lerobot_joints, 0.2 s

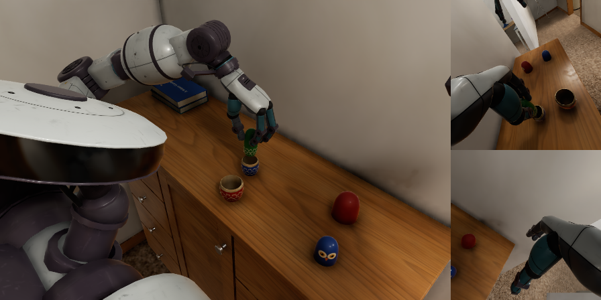R joints 39 113 25 122 -79 71 -138, 587 -369 264, 0 0 -100, 100 0 0, 119, tips 21 -13 152, 30 130 154, 6 130 155. L joints 124 56 -65 123 104 -73 -4, 590 102 124, 0 0 -100, -29 96 0, 21, tips 23 -36 153, 33 -73 153, 8 -82 155. Torso joints 281. Base. Camera 104 -345 608, 52 58 -62, 72 -69 -4
{"right_j1.pos": 39.2, "right_j2.pos": 113.4, "right_j3.pos": 25.5, "right_j4.pos": 122.0, "right_j5.pos": -78.7, "right_j6.pos": 71.0, "right_j7.pos": -138.1, "right_grip.pos": 100, "right_thumb_x.pos": 21.3, "right_thumb_y.pos": -13.5, "right_thumb_z.pos": 151.9, "right_index_x.pos": 30.0, "right_index_y.pos": 129.6, "right_index_z.pos": 153.6, "right_middle_x.pos": 5.7, "right_middle_y.pos": 130.2, "right_middle_z.pos": 154.5, "left_j1.pos": 123.8, "left_j2.pos": 56.3, "left_j3.pos": -65.3, "left_j4.pos": 123.1, "left_j5.pos": 104.4, "left_j6.pos": -72.7, "left_j7.pos": -4.4, "left_grip.pos": 17, "left_thumb_x.pos": 23.4, "left_thumb_y.pos": -36.3, "left_thumb_z.pos": 152.8, "left_index_x.pos": 33.4, "left_index_y.pos": -72.6, "left_index_z.pos": 153.4, "left_middle_x.pos": 8.3, "left_middle_y.pos": -82.4, "left_middle_z.pos": 155.1, "t1.pos": 280.7, "forward.pos": 0.0, "left.pos": 0.0, "turn_left.pos": 0.0}

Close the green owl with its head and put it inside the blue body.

{"right_j1.pos": 39.2, "right_j2.pos": 113.4, "right_j3.pos": 25.5, "right_j4.pos": 122.0, "right_j5.pos": -78.7, "right_j6.pos": 71.1, "right_j7.pos": -138.1, "right_grip.pos": 100, "right_thumb_x.pos": 21.3, "right_thumb_y.pos": -13.4, "right_thumb_z.pos": 152.0, "right_index_x.pos": 30.0, "right_index_y.pos": 129.5, "right_index_z.pos": 153.6, "right_middle_x.pos": 5.7, "right_middle_y.pos": 130.2, "right_middle_z.pos": 154.5, "left_j1.pos": 123.7, "left_j2.pos": 56.2, "left_j3.pos": -65.3, "left_j4.pos": 123.3, "left_j5.pos": 104.2, "left_j6.pos": -72.6, "left_j7.pos": -4.2, "left_grip.pos": 5, "left_thumb_x.pos": 24.9, "left_thumb_y.pos": -67.2, "left_thumb_z.pos": 141.8, "left_index_x.pos": 31.3, "left_index_y.pos": -61.6, "left_index_z.pos": 149.4, "left_middle_x.pos": 7.7, "left_middle_y.pos": -63.8, "left_middle_z.pos": 147.9, "t1.pos": 280.7, "forward.pos": 0.0, "left.pos": 0.1, "turn_left.pos": 0.0}
